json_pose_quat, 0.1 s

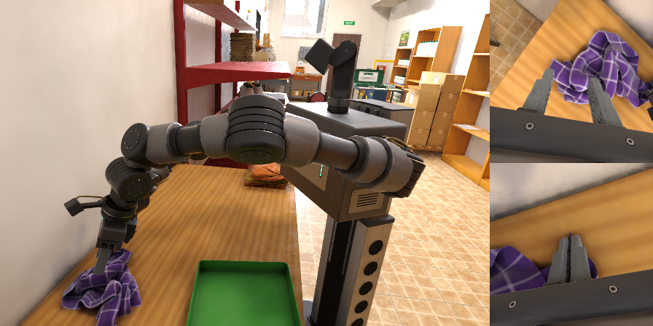R 735 -117 817, 40 -25 -88, -53 -85 0, 2. L 722 126 966, 36 -4 -93, -4 -100 2, 44. Base. Camera 625 725 1414, -34 -87 -36, -94 35 4
{"right": {"position": [0.735, -0.117, 0.817], "rotation": [0.066, 0.933, -0.268, 0.233], "gripper": 0.002}, "left": {"position": [0.722, 0.126, 0.966], "rotation": [0.015, 0.982, -0.015, 0.185], "gripper": 0.044}, "base": [0.000, 0.000, 0.000]}

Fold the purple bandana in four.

{"right": {"position": [0.727, -0.126, 0.837], "rotation": [0.056, 0.934, -0.271, 0.228], "gripper": 0.000}, "left": {"position": [0.722, 0.125, 0.966]}}
